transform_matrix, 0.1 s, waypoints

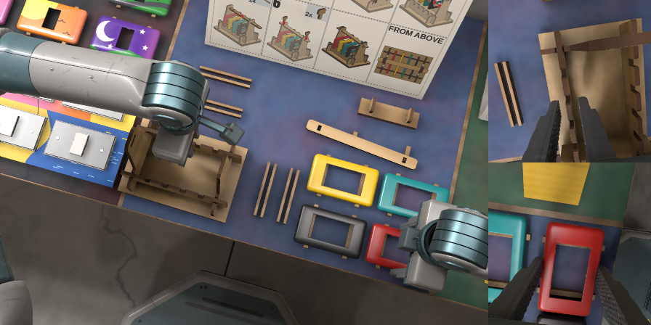R 400 -253 17, 0 0 -100, -100 0 0, 69. L 477 156 51, 0 0 -100, -100 2 0, 24. Base. Camera 269 17 1001, 21 4 -98, 27 -96 2
right matrix: -0.001 -1.000 0.000 0.400 -1.000 0.001 0.000 -0.253 0.000 0.000 -1.000 0.017; gripper: 0.069
left matrix: -0.022 -1.000 0.000 0.477 -1.000 0.022 0.003 0.156 -0.003 0.000 -1.000 0.051; gripper: 0.024
base: 0.000 0.000 0.000

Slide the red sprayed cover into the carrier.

right matrix: 0.000 -1.000 0.003 0.401 -1.000 0.000 -0.004 -0.249 0.005 -0.003 -1.000 0.041; gripper: 0.060
left matrix: -0.021 -1.000 -0.001 0.477 -1.000 0.021 0.002 0.156 -0.002 0.001 -1.000 0.075
